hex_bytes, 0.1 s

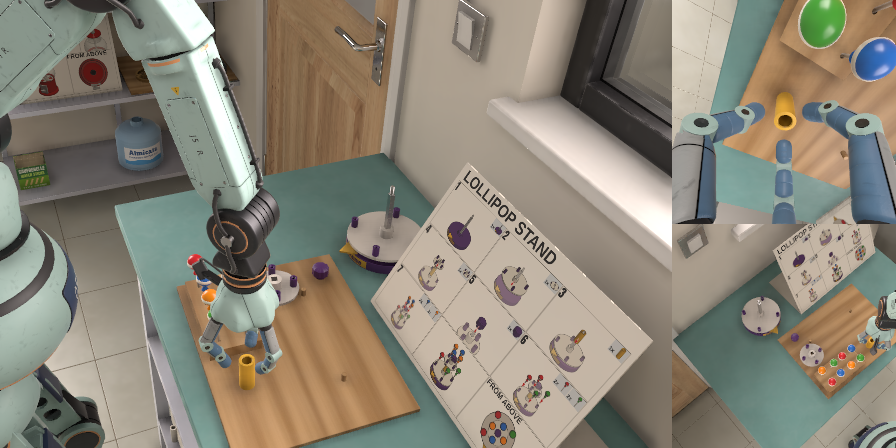R -81 835 745, 0 100 0, 93 0 36, 43, tips 0 -30 146, 25 14 146, -26 15 147. Base. Camera 911, 4 61 79, 100 -6 0

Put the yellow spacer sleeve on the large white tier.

801800868800800800B11800800800800800800800800800800800800
